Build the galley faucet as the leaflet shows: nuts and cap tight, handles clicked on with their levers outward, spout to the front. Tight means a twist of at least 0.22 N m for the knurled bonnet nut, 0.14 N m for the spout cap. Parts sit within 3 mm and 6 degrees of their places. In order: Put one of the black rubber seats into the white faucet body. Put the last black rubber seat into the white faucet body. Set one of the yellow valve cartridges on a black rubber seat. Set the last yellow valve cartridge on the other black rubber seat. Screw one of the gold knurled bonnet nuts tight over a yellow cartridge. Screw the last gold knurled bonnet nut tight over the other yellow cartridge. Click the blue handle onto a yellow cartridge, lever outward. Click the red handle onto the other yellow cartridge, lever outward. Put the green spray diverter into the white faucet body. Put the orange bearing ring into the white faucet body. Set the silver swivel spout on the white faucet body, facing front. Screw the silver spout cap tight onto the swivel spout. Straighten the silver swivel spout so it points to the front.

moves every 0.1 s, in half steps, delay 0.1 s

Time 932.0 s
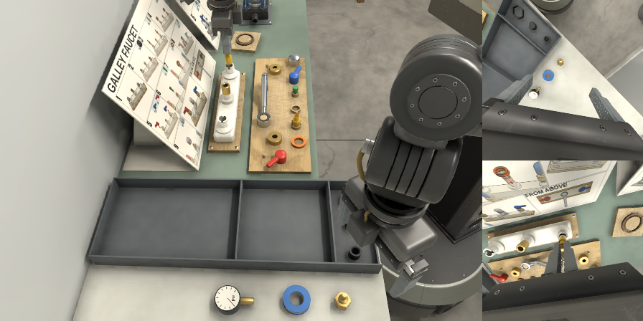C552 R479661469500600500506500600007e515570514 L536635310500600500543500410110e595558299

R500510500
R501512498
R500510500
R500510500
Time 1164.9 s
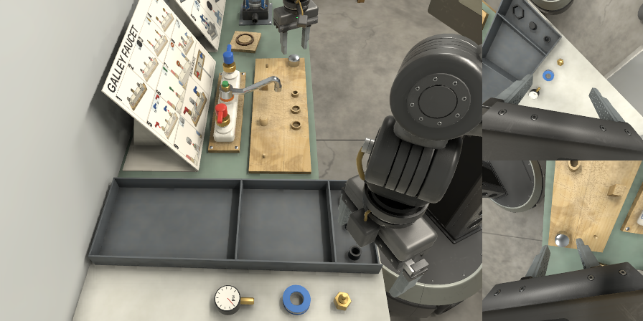C552 R526677487500600500406500465052e529581541 L536635310500600500543500410110e595558299

R500514500500478500500
R500504500500492500500
hold
hold
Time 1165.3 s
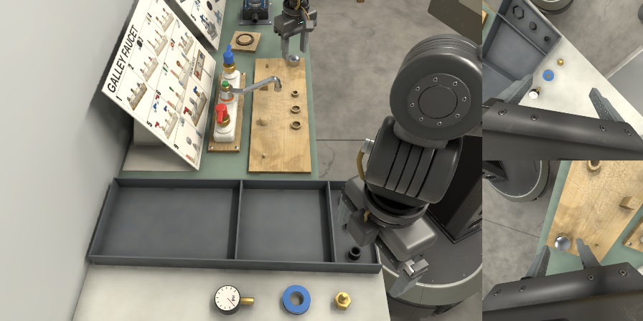C552 R526680487500600500414500450052e528583541 L536635310500600500543500410110e595558299

hold
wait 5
R502506501
R502512501
R500518500e498518499
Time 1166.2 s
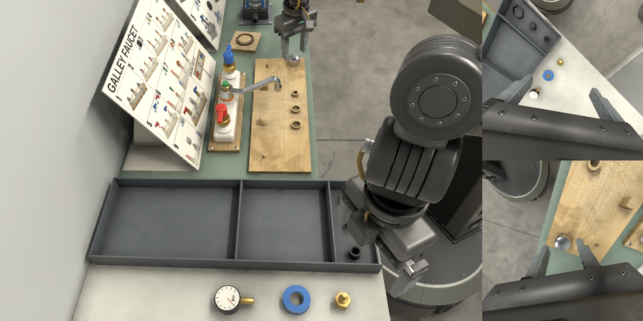C552 R526681487500600500413500450052e528583541 L536635310500600500543500410110e595558299

R500522500
R502522501
R500520500e499518502
R500516500
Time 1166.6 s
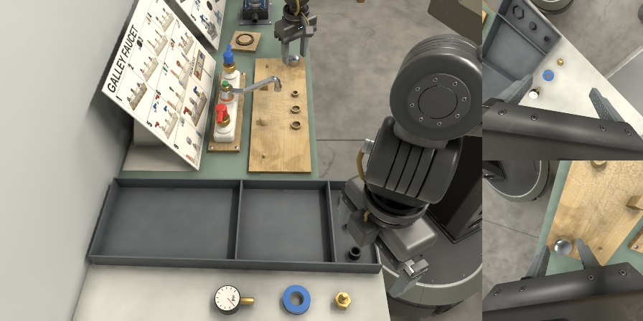C552 R526685487500600500413500450052e528586541 L536635310500600500543500410110e595558299

R502512501
hold
hold
hold
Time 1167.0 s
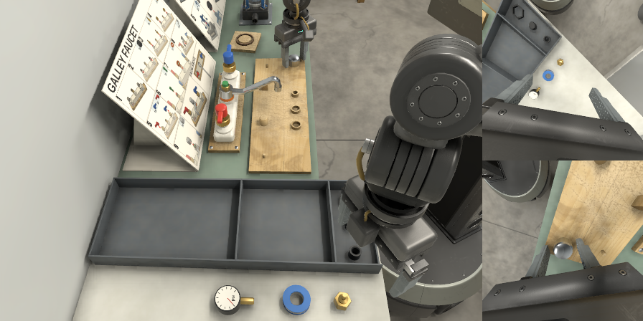C552 R526687487500600500413500450052e528589540 L536635310500600500543500410110e595559299

R500500500500500500494
hold
hold
R500498500500500500494
hold
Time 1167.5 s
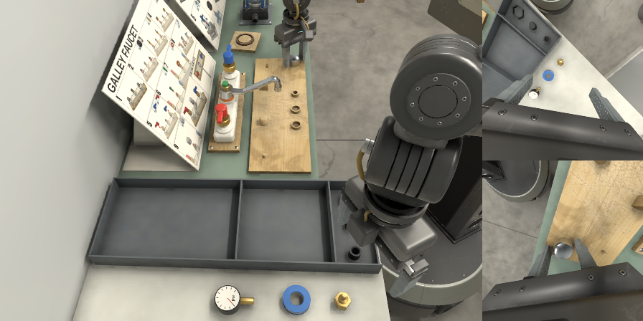C552 R526688488500600500413500450046e528589540 L536635310500600500543500410110e595559299

R500500500500500500494
hold
R500500500500500500494
hold
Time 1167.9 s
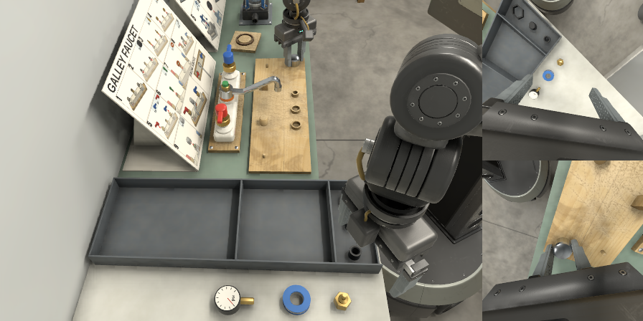C552 R526687487500600500413500450034e528588541 L536635310500600500543500410110e595559299

R500500500500500500494
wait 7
R501484498
R498464496
R493442492500498500500
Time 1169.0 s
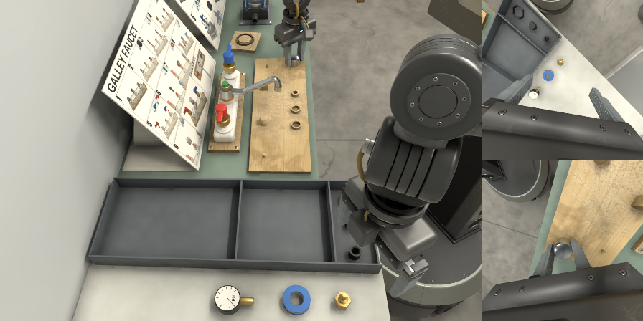C552 R526686487500600500413500450033e528588541 L536635310500600500543500410110e595559299

R485428487
R477424478500496500500
R465426470
R457432461500496500500e480448463
